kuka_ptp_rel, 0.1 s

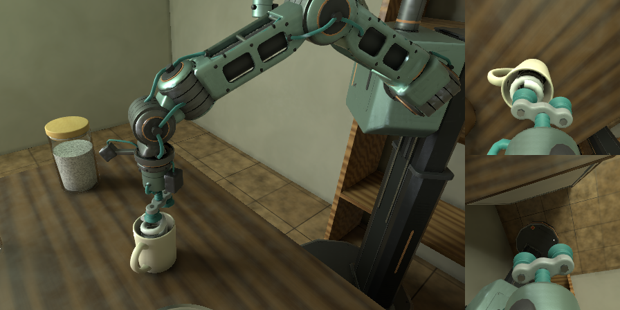R joints 146 -2 67 84 59 -58 141, 452 63 1268, 0 12 -99, 70 -71 -8, 40. L joints 124 22 -12 67 4 -54 136, 623 505 1026, 0 0 -100, -28 -96 0, 0. Torso joints 725. Camera 457 993 1443, 5 -86 -50, -100 -8 4

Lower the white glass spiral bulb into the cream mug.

R: PTP_REL {A1 -0.05, A2 -0.17, A3 -0.12, A4 -0.23, A5 -0.02, A6 -0.10, A7 -0.10}
L: PTP_REL {A1 -0.20, A2 0.00, A3 0.11, A4 -0.17, A5 0.00, A6 -0.03, A7 0.05}
